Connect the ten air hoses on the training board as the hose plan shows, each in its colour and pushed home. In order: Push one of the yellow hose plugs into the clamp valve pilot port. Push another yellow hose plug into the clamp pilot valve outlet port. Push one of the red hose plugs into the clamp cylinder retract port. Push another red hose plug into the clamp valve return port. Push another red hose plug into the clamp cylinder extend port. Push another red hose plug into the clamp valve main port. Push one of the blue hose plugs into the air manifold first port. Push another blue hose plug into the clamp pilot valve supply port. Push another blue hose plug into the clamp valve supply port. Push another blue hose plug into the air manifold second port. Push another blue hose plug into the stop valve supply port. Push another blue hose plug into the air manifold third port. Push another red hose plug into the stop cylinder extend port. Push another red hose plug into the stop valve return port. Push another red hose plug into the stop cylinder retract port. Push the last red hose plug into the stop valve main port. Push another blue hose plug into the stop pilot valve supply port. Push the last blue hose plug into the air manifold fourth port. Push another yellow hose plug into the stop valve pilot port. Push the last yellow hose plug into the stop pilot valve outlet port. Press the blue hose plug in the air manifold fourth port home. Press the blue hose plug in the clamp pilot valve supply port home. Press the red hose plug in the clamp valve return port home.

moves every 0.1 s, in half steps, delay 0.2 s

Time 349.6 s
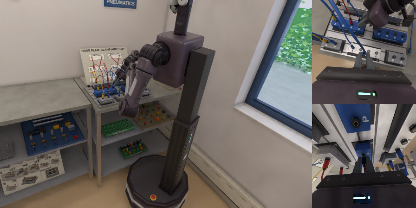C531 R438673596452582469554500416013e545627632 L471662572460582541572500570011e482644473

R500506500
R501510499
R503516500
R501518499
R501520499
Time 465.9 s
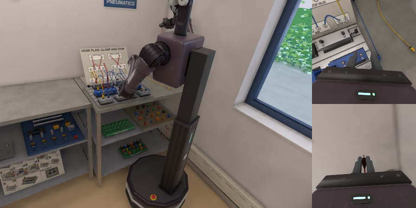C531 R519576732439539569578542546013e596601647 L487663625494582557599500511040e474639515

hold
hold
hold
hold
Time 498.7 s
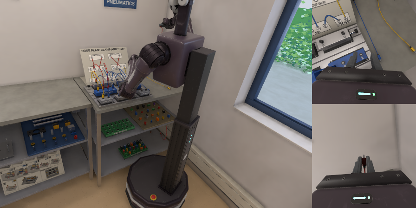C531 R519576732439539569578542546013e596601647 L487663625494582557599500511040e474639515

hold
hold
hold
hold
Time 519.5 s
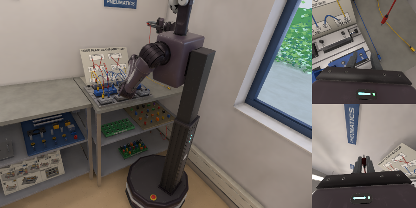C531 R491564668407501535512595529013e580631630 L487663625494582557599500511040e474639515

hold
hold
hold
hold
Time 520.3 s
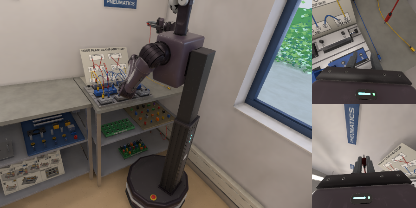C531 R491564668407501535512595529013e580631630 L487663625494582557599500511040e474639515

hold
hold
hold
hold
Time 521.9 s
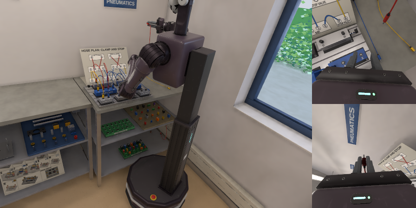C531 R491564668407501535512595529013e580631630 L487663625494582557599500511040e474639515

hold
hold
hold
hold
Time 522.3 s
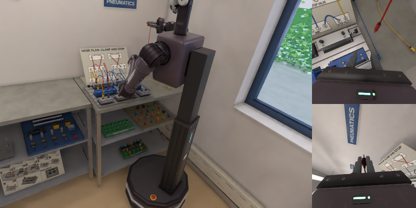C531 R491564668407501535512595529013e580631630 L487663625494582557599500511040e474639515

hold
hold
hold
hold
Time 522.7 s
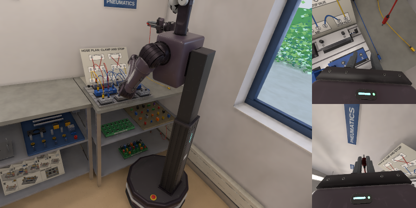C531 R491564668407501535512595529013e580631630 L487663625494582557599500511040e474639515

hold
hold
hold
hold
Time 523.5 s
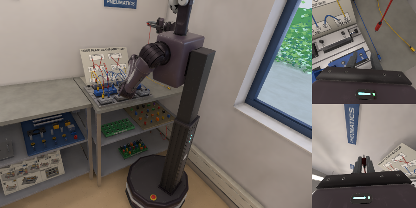C531 R491564668407501535512595529013e580631630 L487663625494582557599500511040e474639515

hold
hold
hold
hold
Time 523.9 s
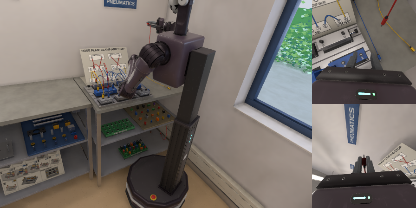C531 R491564668407501535512595529013e580631630 L487663625494582557599500511040e474639515

hold
hold
hold
hold
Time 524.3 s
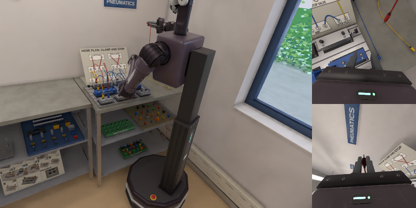C531 R491564668407501535512595529013e580631630 L487663625494582557599500511040e474639515

hold
hold
hold
hold
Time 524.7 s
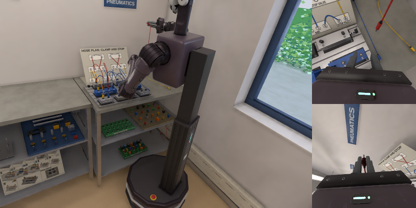C531 R491564668407501535512595529013e580631630 L487663625494582557599500511040e474639515

hold
hold
hold
hold
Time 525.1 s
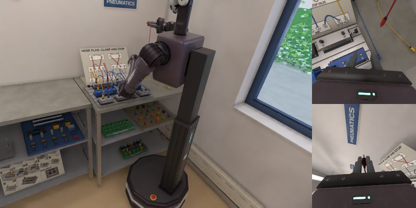C531 R491564668407501535512595529013e580631630 L487663625494582557599500511040e474639515

hold
hold
hold
hold
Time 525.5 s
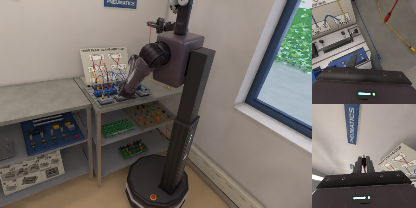C531 R491564668407501535512595529013e580631630 L487663625494582557599500511040e474639515

hold
hold
hold
hold
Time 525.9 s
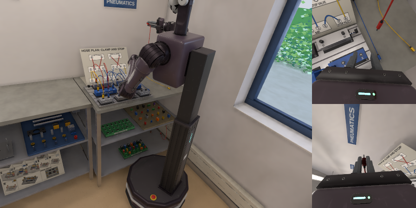C531 R491564668407501535512595529013e580631630 L487663625494582557599500511040e474639515

hold
hold
hold
hold
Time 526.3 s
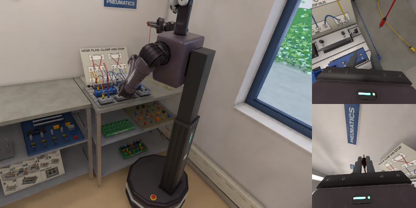C531 R491564668407501535512595529013e580631630 L487663625494582557599500511040e474639515

hold
hold
hold
hold
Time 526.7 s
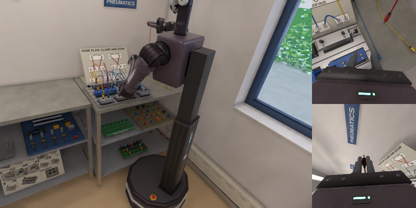C531 R491564668407501535512595529013e580631630 L487663625494582557599500511040e474639515

hold
hold
hold
hold
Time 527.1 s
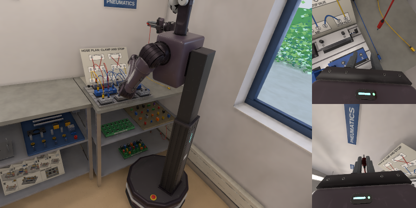C531 R491564668407501535512595529013e580631630 L487663625494582557599500511040e474639515

hold
hold
hold
hold
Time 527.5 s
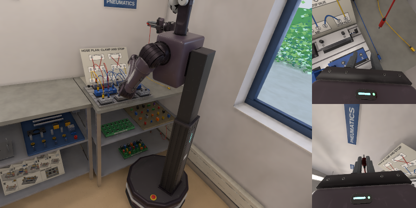C531 R491564668407501535512595529013e580631630 L487663625494582557599500511040e474639515

hold
hold
hold
hold
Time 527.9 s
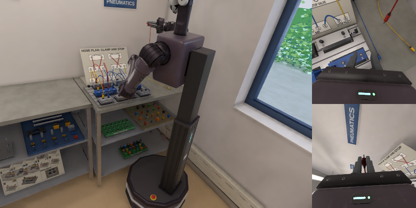C531 R491564668407501535512595529013e580631630 L487663625494582557599500511040e474639515

hold
hold
hold
hold
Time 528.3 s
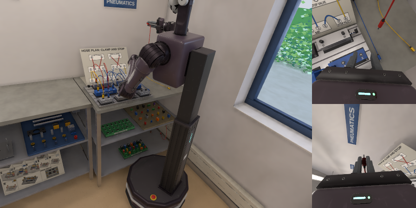C531 R491564668407501535512595529013e580631630 L487663625494582557599500511040e474639515

hold
hold
hold
hold
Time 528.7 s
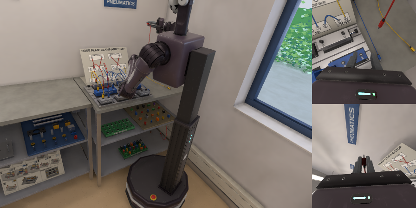C531 R491564668407501535512595529013e580631630 L487663625494582557599500511040e474639515

hold
hold
hold
hold
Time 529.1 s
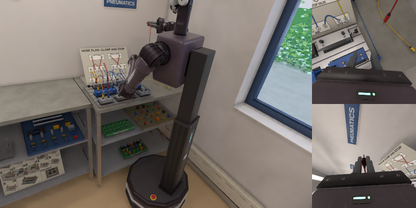C531 R491564668407501535512595529013e580631630 L487663625494582557599500511040e474639515

hold
hold
hold
hold
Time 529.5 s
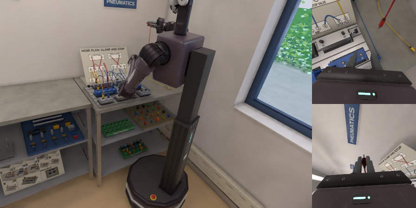C531 R491564668407501535512595529013e580631630 L487663625494582557599500511040e474639515

hold
hold
hold
hold
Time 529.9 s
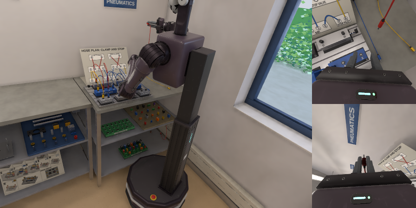C531 R491564668407501535512595529013e580631630 L487663625494582557599500511040e474639515

hold
hold
hold
hold
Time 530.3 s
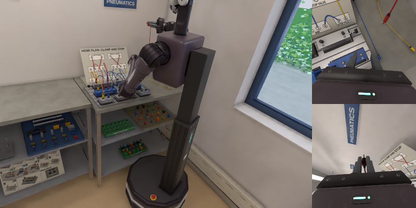C531 R491564668407501535512595529013e580631630 L487663625494582557599500511040e474639515

hold
hold
hold
hold
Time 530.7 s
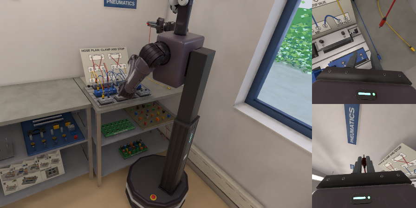C531 R491564668407501535512595529013e580631630 L487663625494582557599500511040e474639515

hold
hold
hold
hold
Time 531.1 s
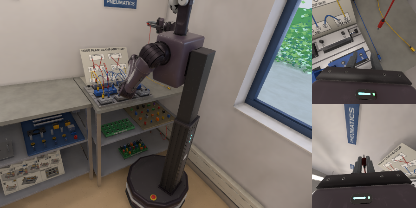C531 R491564668407501535512595529013e580631630 L487663625494582557599500511040e474639515

hold
hold
hold
hold
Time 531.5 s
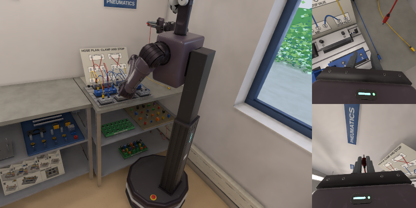C531 R491564668407501535512595529013e580631630 L487663625494582557599500511040e474639515

hold
hold
hold
hold
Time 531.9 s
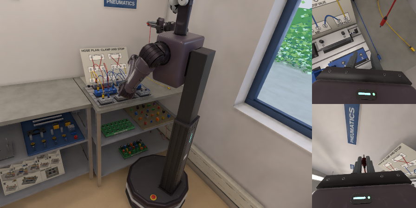C531 R491564668407501535512595529013e580631630 L487663625494582557599500511040e474639515

hold
hold
hold
hold
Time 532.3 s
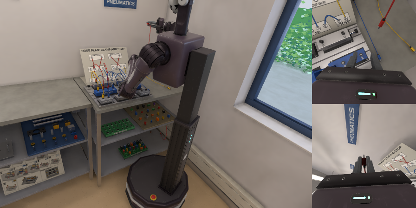C531 R491564668407501535512595529013e580631630 L487663625494582557599500511040e474639515

hold
hold
hold
hold
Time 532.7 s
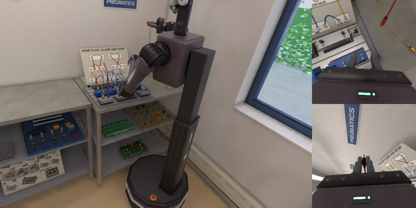C531 R491564668407501535512595529013e580631630 L487663625494582557599500511040e474639515

hold
hold
hold
hold
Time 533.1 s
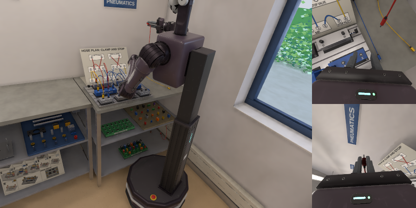C531 R491564668407501535512595529013e580631630 L487663625494582557599500511040e474639515

hold
hold
hold
hold
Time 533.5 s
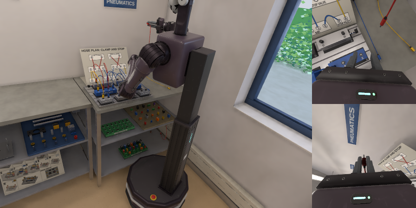C531 R491564668407501535512595529013e580631630 L487663625494582557599500511040e474639515

hold
hold
hold
hold
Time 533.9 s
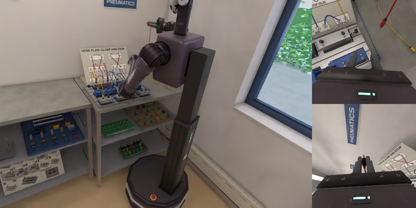C531 R491564668407501535512595529013e580631630 L487663625494582557599500511040e474639515

hold
hold
hold
hold
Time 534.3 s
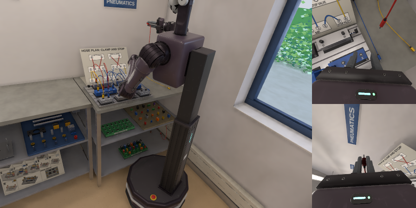C531 R491564668407501535512595529013e580631630 L487663625494582557599500511040e474639515

hold
hold
hold
hold
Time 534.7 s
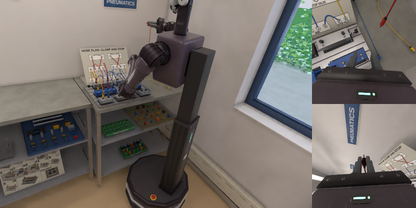C531 R491564668407501535512595529013e580631630 L487663625494582557599500511040e474639515

hold
hold
hold
hold
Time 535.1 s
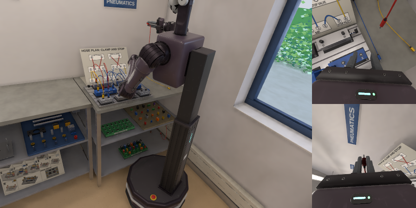C531 R491564668407501535512595529013e580631630 L487663625494582557599500511040e474639515

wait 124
L509494510500500500494
L519490523
L527488532
L532488538500500500504
L534488543
